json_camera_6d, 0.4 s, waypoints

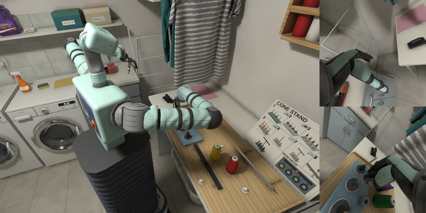R 118 8 1141, 3 80 60, -15 -59 80, 15, tips 14 25 104, 20 51 105, 5 54 105. L -211 -286 1348, 6 80 60, -54 53 -65, 81, tips 13 10 103, 18 -89 104, 3 -90 105. Base. Camera 861, -6 -80 -60
{"right": {"position": [0.118, 0.008, 1.141], "rotation": [-0.988, 0.113, -0.102, -0.149, -0.588, 0.795], "gripper": 0.015, "thumb": [0.014, 0.025, 0.104], "index": [0.020, 0.051, 0.105], "middle": [0.005, 0.054, 0.105]}, "left": {"position": [-0.211, -0.286, 1.348], "rotation": [0.838, 0.288, -0.464, -0.543, 0.530, -0.652], "gripper": 0.081, "thumb": [0.013, 0.010, 0.103], "index": [0.018, -0.089, 0.104], "middle": [0.003, -0.090, 0.105]}, "base": [0.000, 0.000, 0.000]}

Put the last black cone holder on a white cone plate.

{"right": {"position": [0.124, 0.045, 1.169], "rotation": [-0.945, -0.153, -0.291, -0.149, -0.588, 0.795], "gripper": 0.000, "thumb": [0.014, 0.034, 0.102], "index": [0.019, 0.046, 0.104], "middle": [0.005, 0.051, 0.104]}, "left": {"position": [-0.211, -0.286, 1.348], "rotation": [0.838, 0.288, -0.464, -0.543, 0.529, -0.652], "gripper": 0.081, "thumb": [0.013, 0.010, 0.103], "index": [0.018, -0.089, 0.104], "middle": [0.003, -0.089, 0.105]}, "base": [0.000, 0.000, 0.000]}
